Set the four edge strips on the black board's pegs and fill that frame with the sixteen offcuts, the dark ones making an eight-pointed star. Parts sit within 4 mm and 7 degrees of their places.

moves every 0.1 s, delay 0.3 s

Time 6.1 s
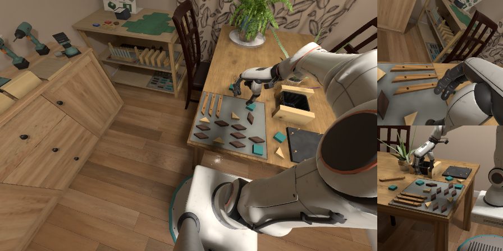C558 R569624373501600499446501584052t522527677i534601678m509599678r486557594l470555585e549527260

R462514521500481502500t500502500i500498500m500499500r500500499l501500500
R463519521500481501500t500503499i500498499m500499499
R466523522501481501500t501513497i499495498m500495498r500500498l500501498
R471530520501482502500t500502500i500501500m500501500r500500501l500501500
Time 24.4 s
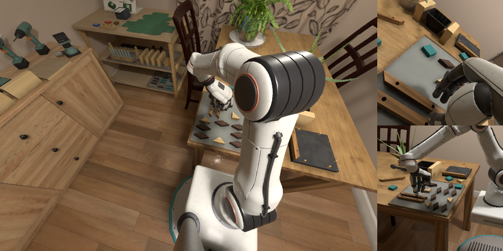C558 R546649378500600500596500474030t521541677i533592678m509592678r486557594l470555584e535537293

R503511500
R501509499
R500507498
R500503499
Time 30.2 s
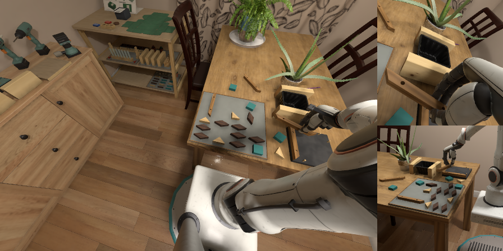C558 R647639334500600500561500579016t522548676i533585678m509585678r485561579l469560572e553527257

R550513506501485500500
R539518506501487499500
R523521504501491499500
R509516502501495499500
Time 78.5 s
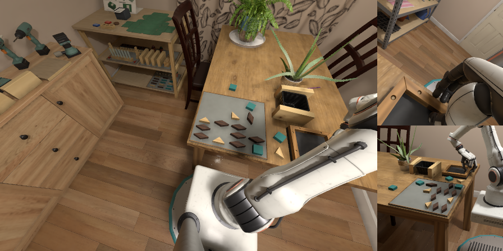C558 R658656295495600501474500403032t521539677i534593678m510593678r485559583l469557576e588542279

Rr500500503l501500503
Rr500500503
R499498500r500500503l501501502
R499494500
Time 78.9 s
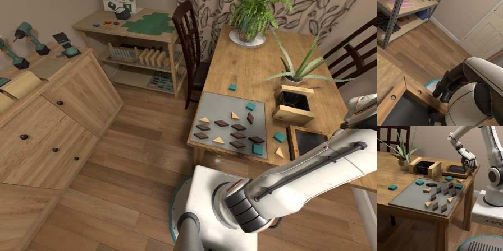C558 R658656295495600501474500403033t521539677i534593678m509594678r486558589l469554582e588542279

R499487500r500499502l500501501
R500474499
R500466499
R499477499
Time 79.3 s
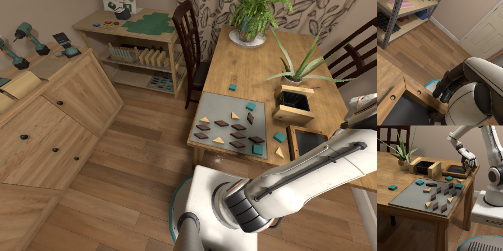C558 R658655295495600501474500403033t521539677i534593678m509594678r486558593l470555584e587542279

R499492500
hold
hold
hold
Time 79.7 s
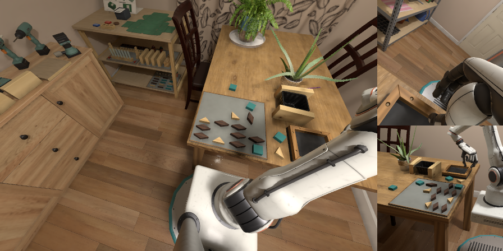C558 R658644295495600502474500403033t521539677i534593678m509594678r486557594l470556585e584539277

hold
Rt500499500i500503501m500499499
Rt500487502i498516503m499489492
Rt501470503i495530503m499471466
Rt500455500i494543499m500470443
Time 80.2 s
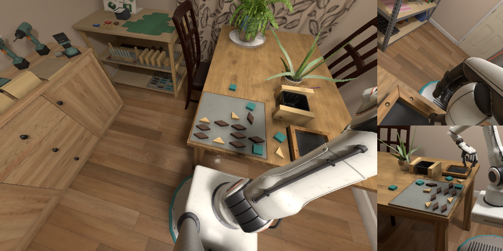C558 R658644295495600501474500403033t521539677i534593678m509594678r486557594l470556585e584539277

Rt501465497i493536495m502486451
Rt500477496i492520495m501500470
Rm500500486
Rm500500492
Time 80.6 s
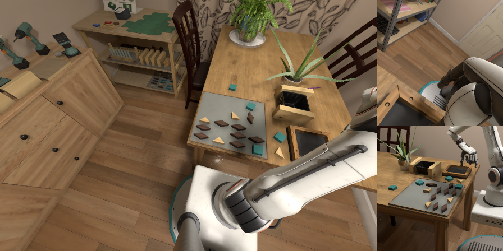C558 R658644295495600501474500403077t521500679i528636680m508561627r486557594l470556585e584539277

Ri500502499
Rt500499500m500500499
R494499501t500509501i500495501
R483499505500499500500t500512502i500492501
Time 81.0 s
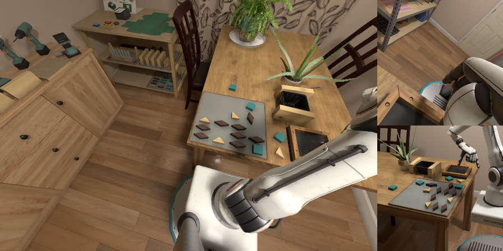C558 R658644295495600501474500403099t521485675i521648676m509562606r486557594l470556585e584539277

R471499511500498499500t500514501i500491500
R459498516500497498500i500495498
R452498519500496498500
R449498519499496499500t500503499i500495499
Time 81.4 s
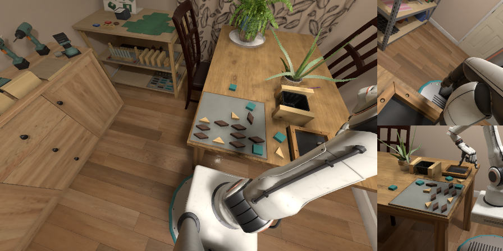C558 R655644296495600501475500403086t521492676i522636680m509562605r486557594l470556585e582538277

R449499519499497499500t500509500i500490500
R448500521500496499500t500511500i500487500
R449500521500496500500t500510500i500488500
R449499520500497501500t500510500i500488500
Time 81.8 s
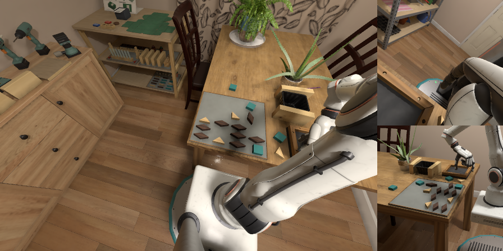C558 R636644303498600500480500402073t521501677i522629678m509562605r486557594l470556585e570533275

R449499520501497501500t500510500i500488500
R447499519501496501500t500510500i500488500
R447499520500496502500t500510500i500489500
R449499521500496502500t500510500i500495500
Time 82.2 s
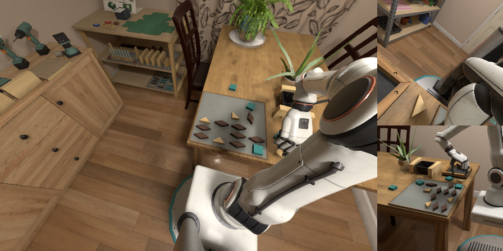C558 R611644313501600499486499401048t521516677i522610678m509562605r486557594l470556585e560530273

R450500522501496502500t500510500i499496500
R450500521501497502500t500502499i500495499r500500499
R449500520501497502500t501509498i501487497m500500497r500501497l500500497
R451500519501496502500t500500499i500499500m500501500r500501500l501500500
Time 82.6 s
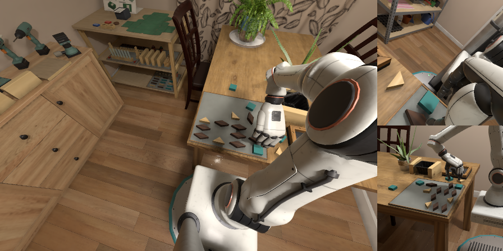C558 R589644322502600499493499400030t521529677i522600678m509561605r486557594l470556585e554529272

R451500519501496502500t500508499i500496499m500500499r500500499l501500499
R451500519500496502500t499498501i499506501m500500502r500500501l500500502
R451500519500496502500t500501500i500499500m500500501l500500501
R451499520501497502500t500498501i499505501m500500502r500500501
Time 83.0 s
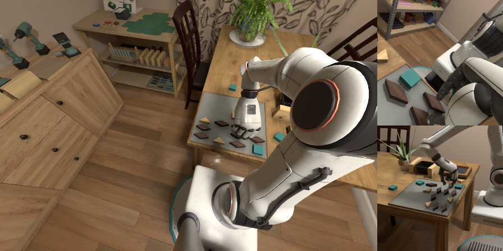C558 R567644331502600499498499400021t522535676i522594677m509562604r486557593l470556584e550530275

R449499520501497502500
R450499519501496502500
R452501519501496502500
R454502519501496502500
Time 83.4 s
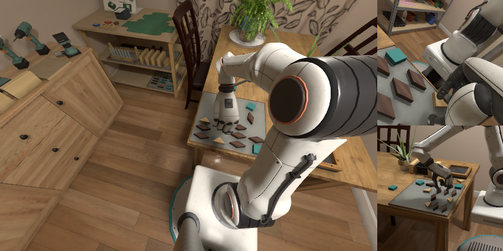C558 R545644340502600499504499400022t521536676i522596678m509561605r486557594l470556585e545532281

R461506517501497502500
R471511513501498502500
R484511508
hold
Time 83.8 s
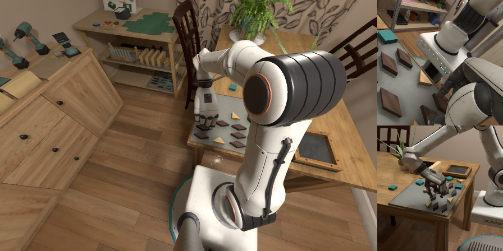C558 R525645348501600499510499400023t521535677i522598678m509562606r486557594l470556585e538535289

R500500500
hold
hold
R501499500
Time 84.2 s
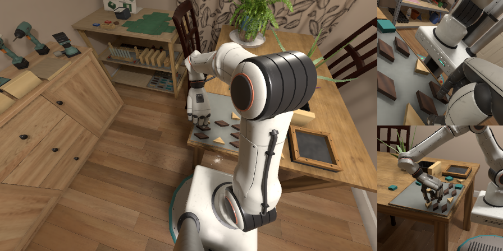C558 R519648350501600499511499401023t521535677i522598678m509562606r486557594l470556585e534538294

hold
R502499499
hold
hold
hold
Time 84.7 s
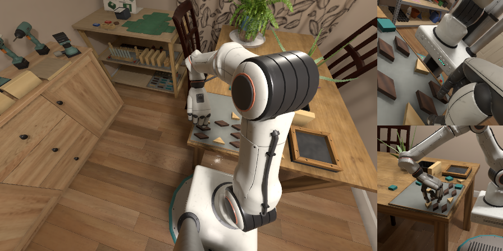C558 R519648351500600500511500401023t521535677i522598678m509562606r486557594l470556585e535538294

R504503496500499500500
R508507492
R509511491500499500500
R507513492
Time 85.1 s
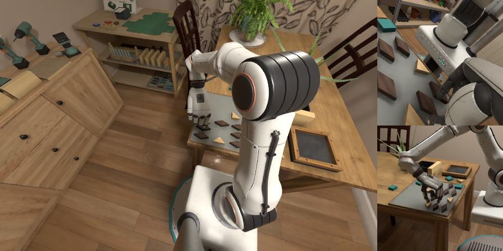C558 R519648350500600500511500401023t521535677i522598678m509562606r486557594l470556585e535538294

R504514495
R502512498
R501510500
R501507500
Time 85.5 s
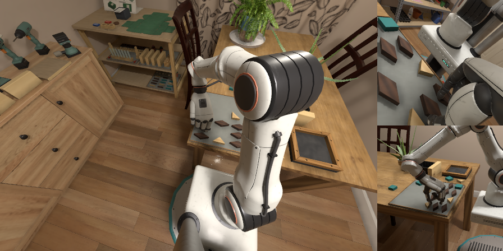C558 R522654347500600500512500401023t521535677i522598678m509562606r486557594l470556585e536538293

R501503499
hold
hold
Rt500503500i500498500
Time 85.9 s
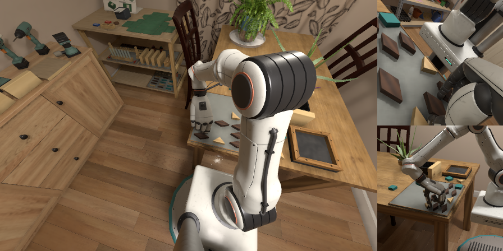C558 R522658347500600499512499401023t521535677i522598678m509562606r486557594l470556585e535539295

Rt500506500i500496500
Ri500496500
Rt500504500i500496500
Rt500504500i500496500
Rt500499500i499500500
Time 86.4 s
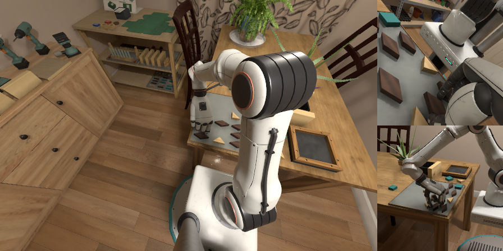C558 R522658347500600499512499401019t521538677i522596678m509561606r486557594l470556585e535539295

Rt500506498i500494498m500500498r500500499l500500499
Rt501513496i502487496m500499495r500500496l501500496
R500499499t502518495i503482495
R500494499t501517495m500500495r500500496l501501496
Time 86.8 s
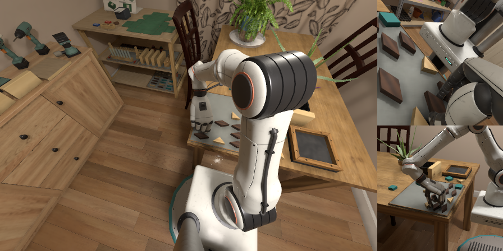C558 R522658347500600499512499401015t521541677i521594678m509561606r486557594l470556585e535539295

R500487500m500500495r500500496l501501496
R501477500m500500495r500501496
R501472499m500500496r500501496l500501497
R501480499m500500496r500501496l500501497
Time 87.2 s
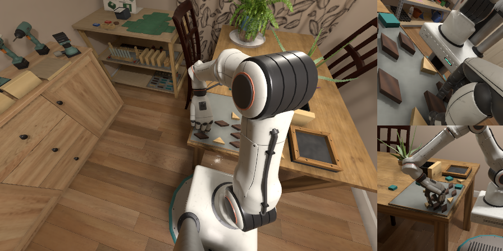C558 R522657347500600499512499401012t522543676i522592678m509561599r486557589l470556580e535538295

Rm500500496r500501496l500501497
R501500499
Rm500501497r499501497l500501498
hold
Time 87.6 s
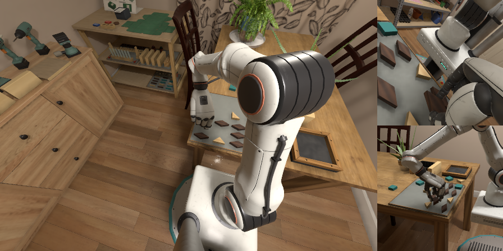C558 R522648347500600500512500401012t521543676i522592678m509561594r486558584l470558576e536536291

Rm500502498r499502498
hold
hold
hold
R510495496500497500500
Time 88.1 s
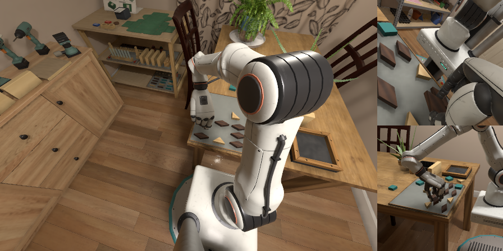C558 R522648347500600500512500401013t521543676i522592678m509562590r486559580l469559573e536536291

R522490492500494500500
R535490489501491500500
R545494487500489500500
R551498486500487500500
R555500485500487499500
